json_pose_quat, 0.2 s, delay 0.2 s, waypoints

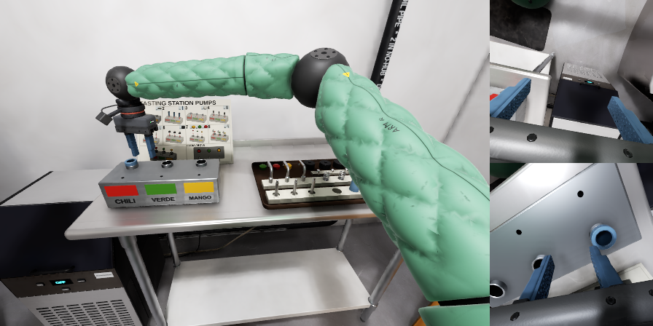R 747 263 1084, 1 0 -100, 31 95 0, 51. L 485 515 1200, 0 0 -100, 0 100 0, 110. Base. Head -6 27. Camera 151 -2 1343, 88 -10 -46, -10 -99 1
{"right": {"position": [0.747, 0.263, 1.084], "rotation": [0.003, 0.155, 0.988, -0.001], "gripper": 0.051}, "left": {"position": [0.485, 0.515, 1.200], "rotation": [0.000, 0.000, -1.000, 0.000], "gripper": 0.110}, "base": [0.000, 0.000, 0.000], "head": [-0.105, 0.473]}

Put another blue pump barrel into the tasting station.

{"right": {"position": [0.735, 0.168, 1.085], "rotation": [-0.001, 0.155, 0.988, 0.001]}, "left": {"position": [0.485, 0.514, 1.201], "rotation": [0.000, -0.001, -1.000, 0.000]}, "base": [0.000, 0.001, 0.001], "head": [-0.102, 0.472]}
